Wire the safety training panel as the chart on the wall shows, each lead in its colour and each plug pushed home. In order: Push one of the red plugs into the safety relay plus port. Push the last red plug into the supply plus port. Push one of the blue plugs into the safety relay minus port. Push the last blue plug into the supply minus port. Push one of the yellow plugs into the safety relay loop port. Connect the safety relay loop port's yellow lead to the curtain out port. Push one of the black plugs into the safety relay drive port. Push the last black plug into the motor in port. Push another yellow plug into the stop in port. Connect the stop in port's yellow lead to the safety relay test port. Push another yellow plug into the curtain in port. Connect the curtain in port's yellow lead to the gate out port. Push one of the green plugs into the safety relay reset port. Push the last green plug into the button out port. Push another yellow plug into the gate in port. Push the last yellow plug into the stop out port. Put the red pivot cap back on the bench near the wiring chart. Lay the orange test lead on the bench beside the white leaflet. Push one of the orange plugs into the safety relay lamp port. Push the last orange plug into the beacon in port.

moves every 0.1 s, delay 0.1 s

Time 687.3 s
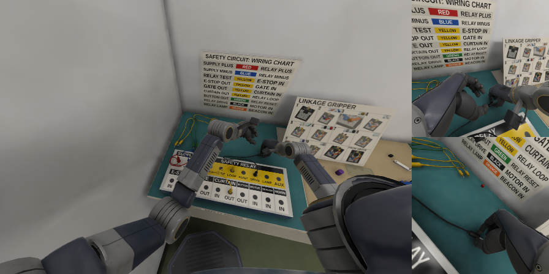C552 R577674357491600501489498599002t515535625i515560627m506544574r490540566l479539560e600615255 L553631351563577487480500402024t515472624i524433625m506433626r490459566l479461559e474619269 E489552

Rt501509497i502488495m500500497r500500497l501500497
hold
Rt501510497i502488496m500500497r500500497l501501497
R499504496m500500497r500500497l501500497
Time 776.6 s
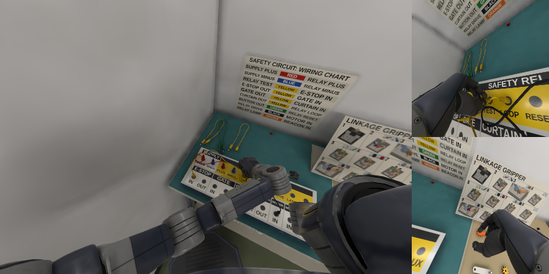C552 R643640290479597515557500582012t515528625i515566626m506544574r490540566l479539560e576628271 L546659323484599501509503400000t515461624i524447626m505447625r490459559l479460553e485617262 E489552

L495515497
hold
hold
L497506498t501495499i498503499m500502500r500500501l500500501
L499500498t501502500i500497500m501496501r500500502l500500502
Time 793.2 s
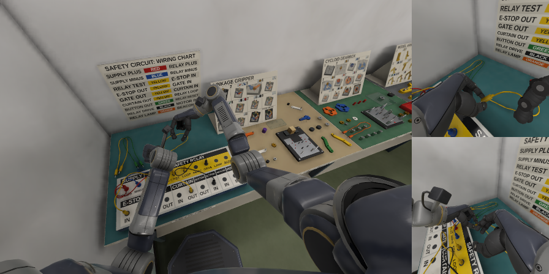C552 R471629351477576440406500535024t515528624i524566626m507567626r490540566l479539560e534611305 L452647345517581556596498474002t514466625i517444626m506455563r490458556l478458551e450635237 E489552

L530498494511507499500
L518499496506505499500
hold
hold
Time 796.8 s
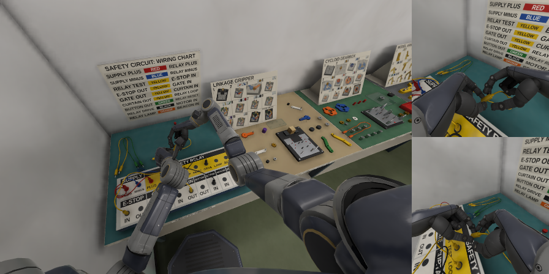C552 R466644349477574437406500534025t515527624i523567625m507567625r490540565l479539559e532612304 L463646343524573564594500465002t515466625i516444626m507455563r490457556l478458551e447635232 E489552

R500499498
R500498498
hold
hold
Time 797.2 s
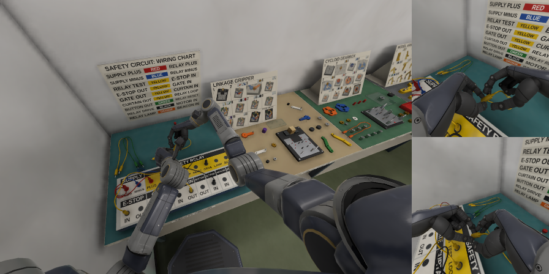C552 R466644349477574437406500534024t515527624i523566625m507566625r491540566l479539559e532612304 L463646343524573564594500465002t515466625i516444626m507455563r490457556l478458551e447635232 E489552

Rt500503500i500497500m500497500
Rt500505500i500495500m500495500
Ri500495500m500495500
Rt500504500i500495500m500495500
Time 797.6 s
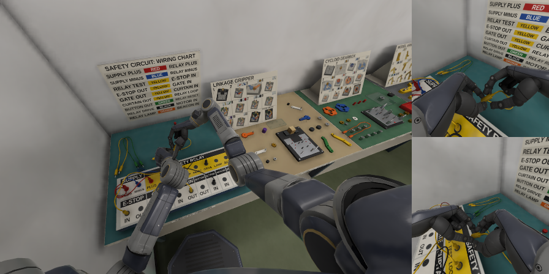C552 R466644349477574437406500534017t515530624i523563625m506563625r491540566l479539559e532612304 L463646343524573564594500465002t515466625i516444626m507455563r490457556l478458551e447635232 E489552

Rt500504500i500495500m500495500
Rt500504500i500499500m500495500
Rt500504500m500495500
Rt500504500m500494500
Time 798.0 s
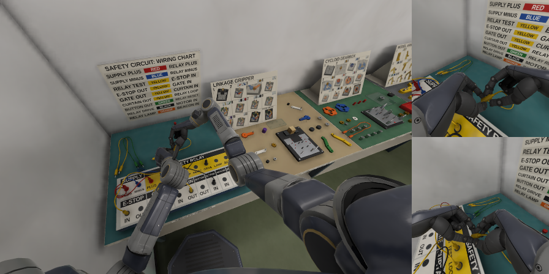C552 R466643349477574437406500534008t515535624i524560626m507557626r491540566l479539559e532612304 L463646343524573564594500465002t514466625i516444626m507455563r490457556l478458551e447635232 E489552

Rt500504500m500500499
Rt500503499i500496499m500497498
Rt500510497i499493498m499494497r500501498l500500499
Rt501515494i499490497m499490496r500500497l501500497 Lt503489497i501511496
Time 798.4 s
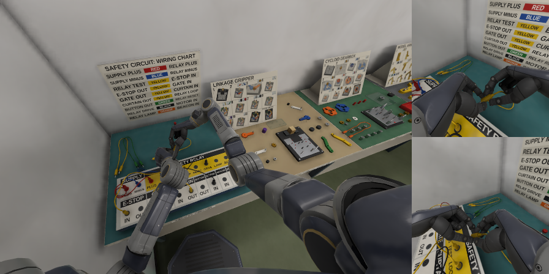C552 R466644349477574437406500534005t515537624i524560626m507555625r491540566l479539559e532612304 L463646343524573564594500465002t514466625i516444626m507455563r490457556l478458551e447635232 E489552

Rt501512496i499492498m499493497
Rr500500497l501501497
Rr500500497
Rl500500498
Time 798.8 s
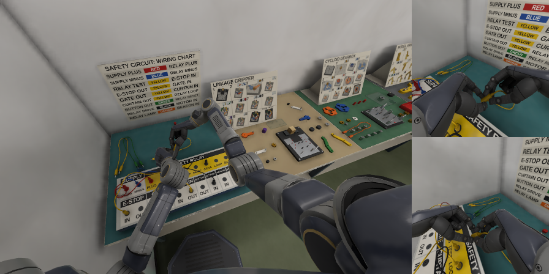C552 R466644349477574437406500534001t515539624i525560626m506551624r491540562l479540556e532612304 L463646343524573564594500465002t515467625i516444626m507455562r490457556l478458551e447635232 E489552

Rm500497499r499500497l500500498
hold
Rr500500497l500501498
hold
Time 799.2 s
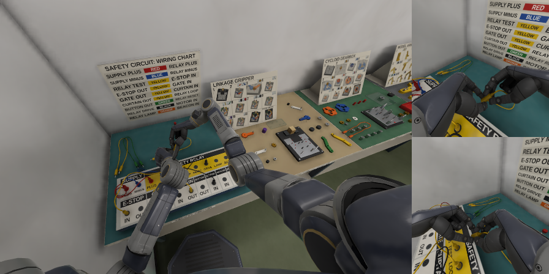C552 R466643349477574437406500534001t515539624i525560626m506550624r490540559l479540553e532612304 L463646343524573564594500465002t515467625i516444626m507455562r490457556l478458551e447635232 E489552

hold
Rt501509497i498492497m500499499r500501499l500500499
Rt500501499i498498499m500505501r500500502l500500502
Rt500492500i499504499m501513501r499501505l500499506 Lt501488497
Rt500488501i500506500m501515502r500500505l500500505
Rt500488501i500505500m501515502l500500503
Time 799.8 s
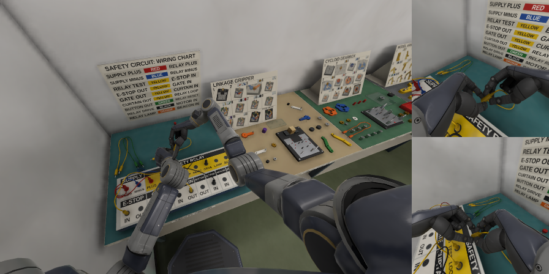C552 R466643349477574437406500534005t515538624i524562626m506554624r490540560l479540555e532612304 L463646343524573564594500465002t515467625i516444626m507455562r490457556l478458551e447635232 E489552

Rt500494501r500500502l500500502
Rt500498500m500502500r500500502
hold
Rr500500502
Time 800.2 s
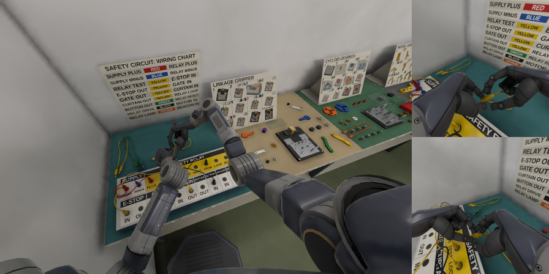C552 R466644349477574437406500534025t515527625i524566626m507568626r490540564l478540558e532612304 L463646343524573564594500465002t514467625i516444626m507455562r490457556l478458551e447635232 E489552

R500499498l501499501
hold
R500499498
R500498498t500503500i500495500m500496500
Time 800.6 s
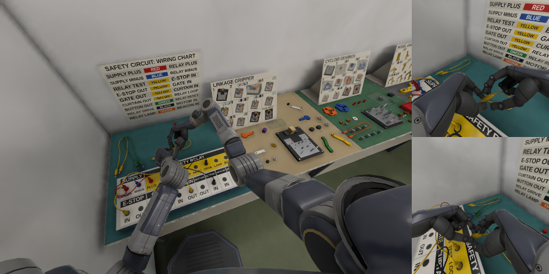C552 R466643349477574437406500534025t515527624i524567626m507567625r490540566l479539560e532612304 L463646343524573564594500465002t514467625i516444626m507455562r490457556l478458551e447635232 E489552

Rt500505500i500493500m500495500
Ri500493500m500495500
Rt500504500i500493499m500494500
Rt500504500i500493500m500495500
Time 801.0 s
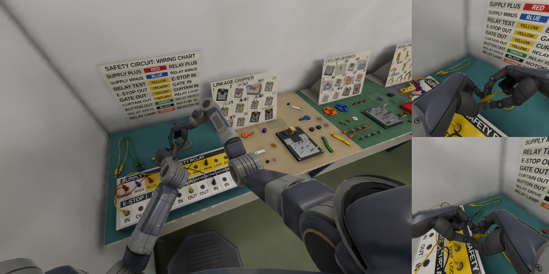C552 R466643348477574437406500534014t515532624i524560626m507562625r490540566l479539560e532612303 L463646343524573564594500465002t514467625i516444626m507455562r490457556l478458551e447635232 E489552

Rt499504500i500494500m500494500
Rt499505500i499494500m500499500
Rt500501500i499497499m500498499
Rt501506498i499495498m499496498r500500499l500500499
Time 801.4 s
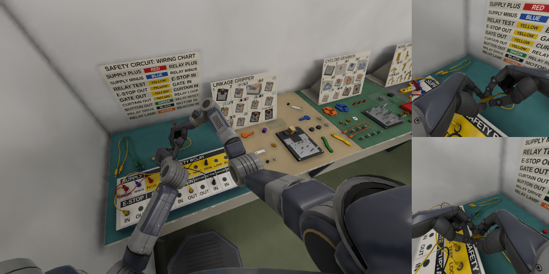C552 R466643348477574437406500534006t515535625i524554627m507558626r490540566l479539560e532612303 L463646343524573564594500465002t513467625i516444626m507455562r490457556l478458551e447635232 E489552

Rt501512496i498493497m499493497r500500497l500500497
hold
Rt501512496i498493497m500493497r500500497l501500497
Rr500500497l501501497
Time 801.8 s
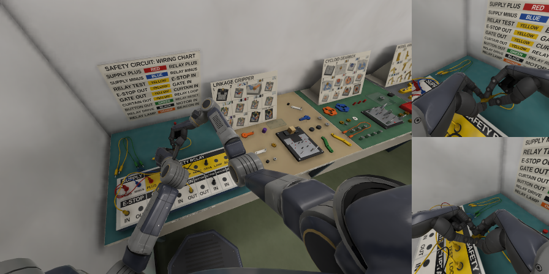C552 R466643348477574436406500534004t515536624i524553626m506557626r490540563l479539557e532612303 L463646343524573564594500465002t513467625i516444626m507455562r490457556l478458551e447635232 E489552

hold
Rr500500497l500500498
Ri498494498r500500497l500500498
hold
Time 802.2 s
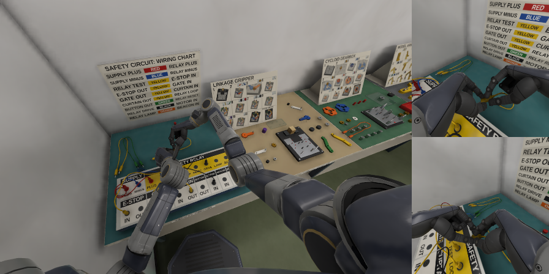C552 R466643348477574437406500534003t515536624i524552625m507557626r491540560l479540554e532612303 L463646343524573564594500465002t513467625i516444626m507455562r490457556l478458551e447635232 E489552

hold
Rt500511496r499501498l500501498 Lt502493498i501506498
Lt500499500i500501500
Lt500501500i500499500
Rr500502499l500501499 Lt500502500i500497500
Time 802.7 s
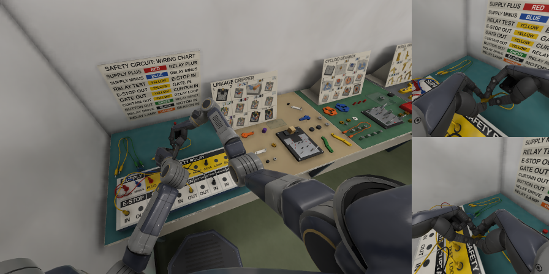C552 R466643348477574437406500534003t515536624i524552625m507557626r490541557l479541551e532612303 L463646343524573564594500465004t513468625i516444626m507455562r490457556l478458551e447635232 E489552

Lt500503500i499496500
Lt501506499i499492499m500500502r500501502l500501501
Li499492500m500501505r500503503l500502504
Lt502502499m500501504r500502506l501503504
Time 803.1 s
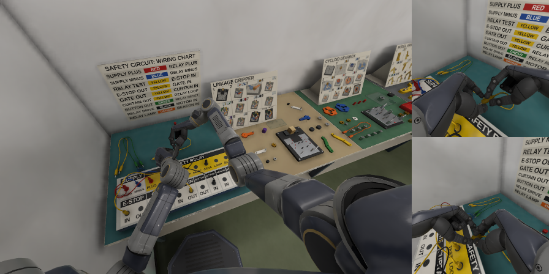C552 R466643348477574437406500534003t514536624i523552625m507557626r490542556l478542551e532612303 L463646343524573564594500465011t513473625i515438625m507455564r490458557l478459551e447635232 E489552

Lt501499500m500501507r500500504l501501505
Lt501498500m500500504r500500503
L500498498m500499504r500500502l500500503
L499496496m500500502r500500502
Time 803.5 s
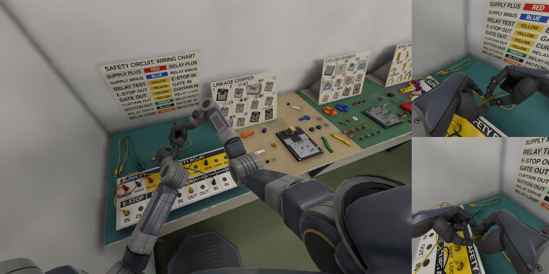C552 R466643348477574437406500534003t514536624i523552625m507557626r490542556l478542551e532612303 L463645343524573564594500465013t515473625i515434626m507457570r490459562l478460557e447635232 E489552

L498492492m500501503r500500502l500500502
Ri499495498m499492496r500501500 L496487488m499500502r500500502
R501498497503500499500 L494487489498497500500m499500502r500500502l501500501
R503493493508499498500 L492492495492492500500
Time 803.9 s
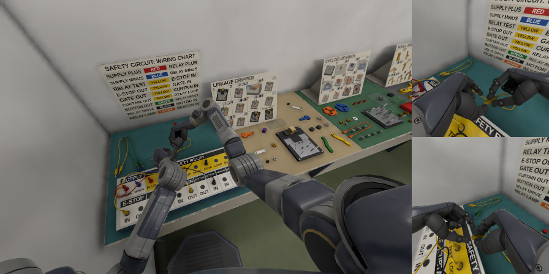C552 R466643348477574437406500534003t514536624i524552625m506557626r490543556l478542551e532612303 L461642340524573564594500465012t515473625i515434626m507457573r490459564l478461559e446635230 E489552

R504491486512498497500 L486496501488489500500m500500501r500501501
R504493476515497496500t502512496 L475497504487488501500
R503494466516497495500t502514495m500491496 L465498505487488501500
R503495458516497495500t502516495i498494498m500490496 L456497506487489501500
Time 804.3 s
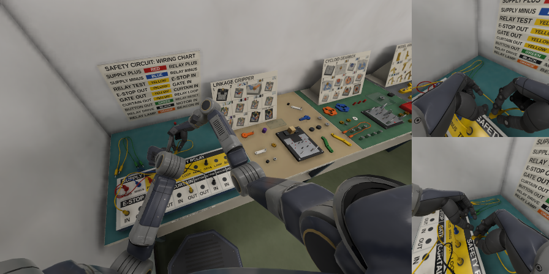C552 R467641343482585450405498531003t514536624i524551625m506557625r490543556l478542551e535619296 L454640339514583554598496480012t515473625i515434626m506457574r490460566l479461559e451634240 E489552

R503497454516497496500t502516494m500490495 L451497506488490501500
R503498453516497496500m499489495 L450499506489490500500
R503499453517496495500 L450501507489489500500
R504501456517496495500 L450502507488489501500
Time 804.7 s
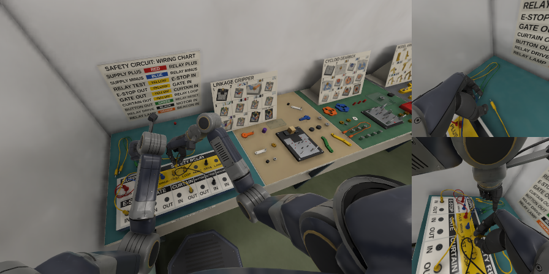C552 R469640325490596473404498527002t515537624i523551625m507557626r490543556l478542551e540629280 L433640342506592539600494497012t515473625i515434626m506457574r490460566l479461559e454632253 E489552

R503503460516497496500 L454506506488489501500
R502504464516497496500 L462511506488488501500e499485531
R502507470516497495500 L471517505488488502500
R502510476516497495500 L483524503488489501500
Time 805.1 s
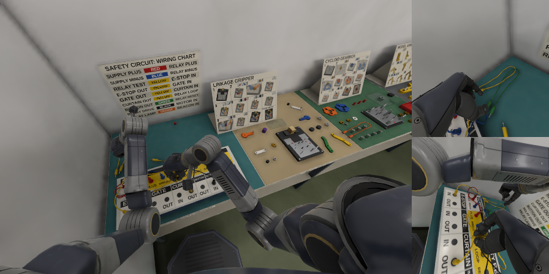C552 R471642306498600501402498522002t515537624i523551625m506557626r490543556l478542551e548634261 L410645345500598519598497518012t515473625i515434626m506457574r490460566l479461559e453624270 E489552

R502514482514497496500 L493523501491492501500
R502520488510498497500t500510497i499496498m500491496 L498511500496496501500
R501523493505499499500
R500521496
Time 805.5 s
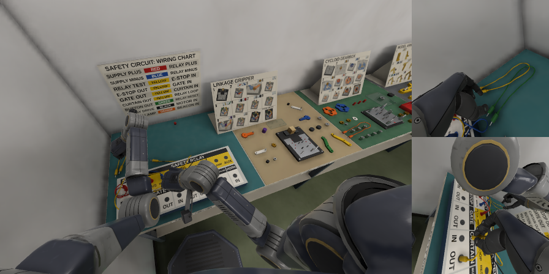C552 R472648301504598519402500518002t515537624i523551625m506557626r490543556l478542551e552635252 L407652345498600508596500527012t515473625i515434626m506457574r490460566l479461559e452622274 E489552

R501514498i499497499
R501507499
hold
hold
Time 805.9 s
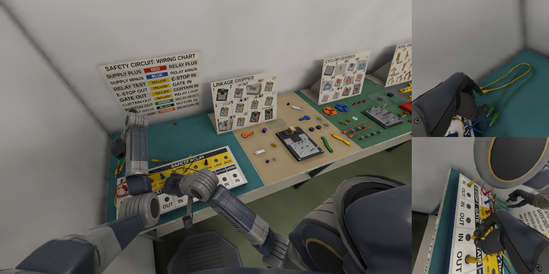C552 R472655300503598520402500518003t514536624i524551625m506557626r490543556l478542551e554635248 L407652345498600508596500528012t515473625i515434626m506457574r490460566l479461559e452622274 E489552

hold
R500501497
R499504495
R498505497
R499504501
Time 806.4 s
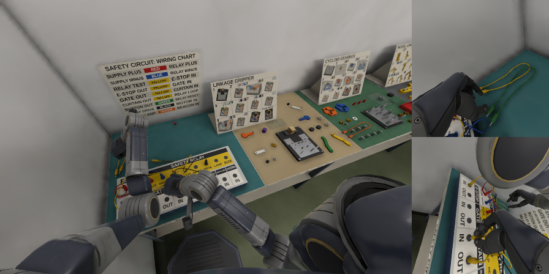C552 R472656299503598520402500518003t514536624i524551625m506557626r490543556l478542551e555635247 L407652345498600508596500528012t515473625i515434626m506457574r490460566l479461559e452622274 E489552

R499503502
R499502502
R499502501
R500502500
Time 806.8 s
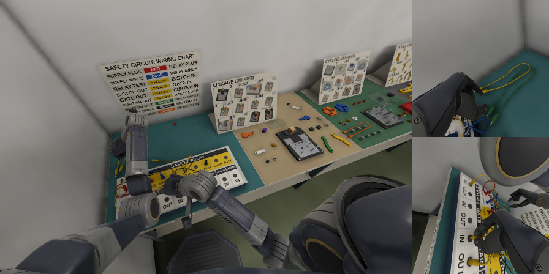C552 R471657300503598520402500518003t514536624i524551625m506557626r490543556l478542551e554635248 L407652345498600508596500528012t515473625i515434626m506457574r490460566l479461559e452622274 E489552

R501502498t501512496m499491495
R501502497t501513496m499490495
hold
R501501499t501514495i499496498
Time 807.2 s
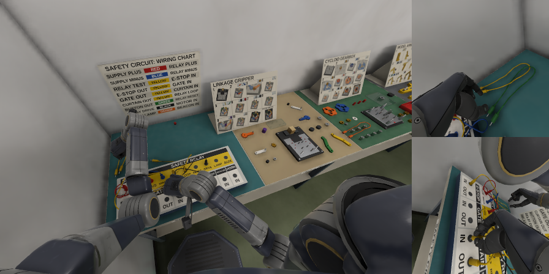C552 R471658300503598520402500518002t514536624i523551625m506557625r490543556l478542551e555635247 L407652346497600508596500528012t515473625i515434626m506457574r490460566l479461559e452622274 E489552

R501501499t502516494i499495498m500489494
hold
Rt501515495 L501499499500501500500
R501503498t501513496i499496499m499489495 L501496499500508500500
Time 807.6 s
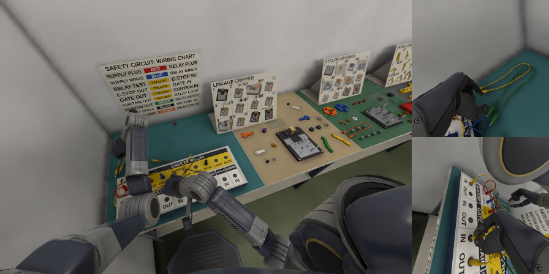C552 R471658300503598520402500518002t515537624i524551625m506557625r490543556l478542551e555635247 L407652346498600508596500527012t515473625i515434626m506457574r490460566l479461559e452622274 E489552

R501506498 L501493499500515500500
R501508498t501513496i499497499m499490495 L501492499500518500500
R501508498t501512496 L501493499500518500500
R501507499500500499500 L502494500501518500500
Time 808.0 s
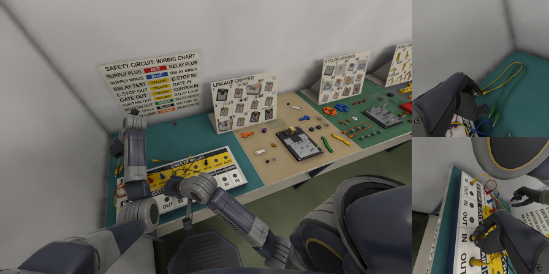C552 R471660300503598520402499518002t514537624i524550625m505557625r490543556l478542551e555635246 L407649346499600508600500505012t515473625i515434626m506457574r490460566l479461559e451625269 E489552

Rt501509497i499499499m500493497 L503495500501518500500
R500502499t500503499i500499500m500498499 L504495500500518500500
R500498500t500499500i500501500m500501500 L505495500500518500500
R502493500t500498500i500502500m500502500 L506495500500518500500
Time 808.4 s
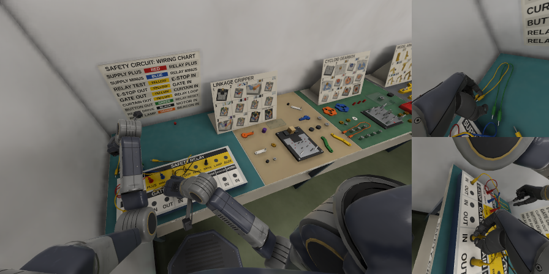C552 R471660300504598521402500518003t514536624i524550625m505557625r490543556l478542551e555635247 L409647346502600509598500481012t515473625i515434626m506457574r490460566l479461559e450627265 E489552

R503489500t501500500i500501500m501500500r500497510l501497509 L506495500500518500500
Rt501506499i499498500m501497499r500497509 L507495500501518500500
R501497499t502511497i499494498m500495498r500499505l500499504 L508496499501518500500
R501500499t501513496i498493497m500494497r500500497l500501498 L509497500500518500500
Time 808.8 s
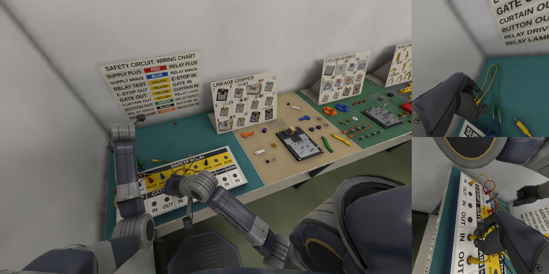C552 R472657300504598520402500518002t515538624i524551625m506557625r490540564l479539558e555635247 L412645346504600508587500451012t515473625i515434626m506457574r490460566l479461559e449630260 E489552

R501502499m500495498r500500497l501500497 L509498500500517500500
R501506499t500505499i499498500m500497499r500500497l501501498 L510498500500517499500
R502509498i499498499r500500497l501501498 L510498500500518499500
R503512498t501506498i499496499m500495498l500500498 L510498501500518500500
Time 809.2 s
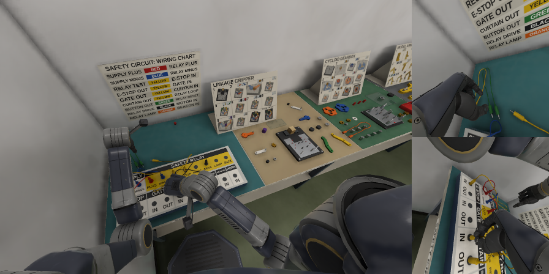C552 R472657300503598521402499518000t515540623i523549625m506557625r490540561l479539555e555635247 L415645347506600506573500432012t515473625i515434626m506457574r490460566l479461559e448631258 E489552

R503514498t502503499i500498499m500496499r500501497l500500498 L510499501500518500500
R503516498r499501499l500501499 L510500501500518500500
R503515499r499501500l500501500 L510501501501518500500
Rr500501501l500500501 L510501501501518499500
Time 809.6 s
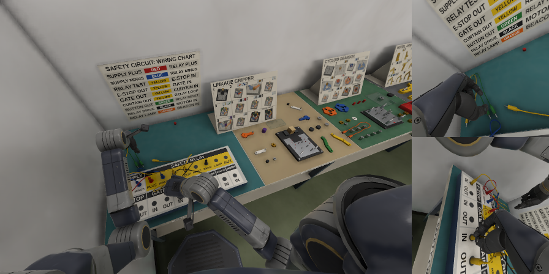C552 R472659300502598522402498518000t514540623i523549625m506558625r490541558l479540553e556634246 L420645347508600504551500414012t515473625i515434626m506457574r490460566l479461559e447631257 E489552

R503512499r500500501 L509502501500518499500
L509504502500518500500
L509504502500518500500
L508505501500518500500
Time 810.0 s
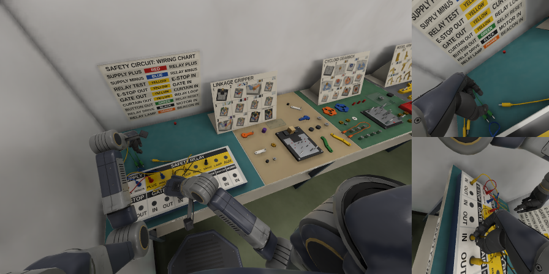C552 R472659301502598522402498518000t514540623i523549625m506558625r490541559l478540554e556634246 L425646348509600502521500402012t515473625i515434626m506457574r490460566l479461559e445631257 E489552

L508507501500518500500
L507508501500518500500
L506512501500517500500
L508523501500512499500
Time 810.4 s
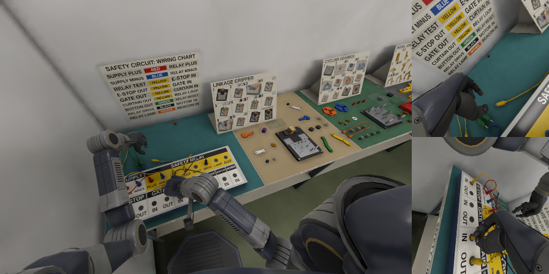C552 R471659301502598522402498518000t514540623i523549625m506558625r490541559l478540554e556635246 L428649349509600499493500400012t515473625i515434626m506457574r490460566l479461559e443631258 E489552

L508533501500506499500
L506535500
L503532500
L501525500
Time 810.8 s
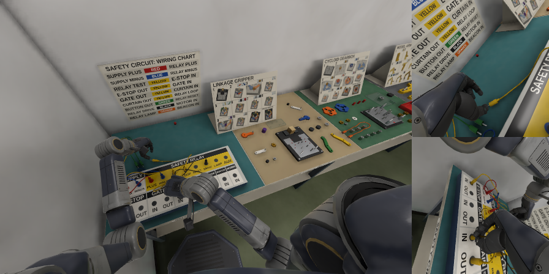C552 R471659301502598522402498518000t514540623i523549625m506558625r490541559l478540554e556634246 L430661349510600498484500401012t515473625i515434626m506457574r490460566l479461559e444632255 E489552

L500517500
L500509500
L500503500
hold
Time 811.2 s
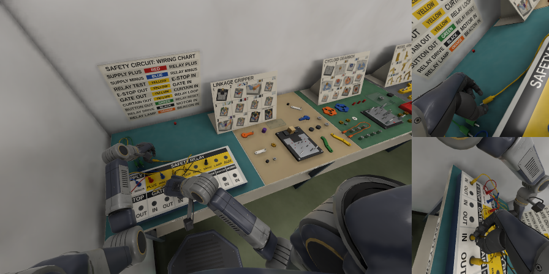C552 R471659301502598522402498518000t514540623i523549625m506558625r490541559l478540554e556634246 L431670349510600498485500401012t515473625i515434626m506457574r490460566l479461559e444632253 E489552

hold
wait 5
R502505500t501502500i500499500m500498500 L499507501500503500500
R501499501t500499500i500499500m500499500 L499514502500505500500
R501499501t500498500i500501500m500501500 L499513501
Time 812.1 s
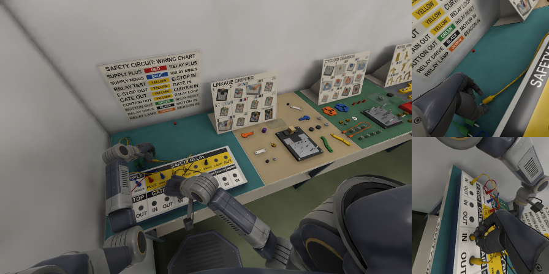C552 R472659301503598521402499518000t514540623i524549625m506558625r490541559l478540554e555635247 L430672349510600498482500402012t515473625i515434626m506457574r490460566l479461559e444632254 E489552

R501498500t500497500i500504500m500503500 L500509500t500495500i500506500
R501494499t500496500i500506501m500505500 L501505498
R501489499t500491501i502514501m500508500r500500502l500500501 L501505497t500494500i500506500
R500479500i500514500m500505500l500500503 L501506497t500495500i501508499
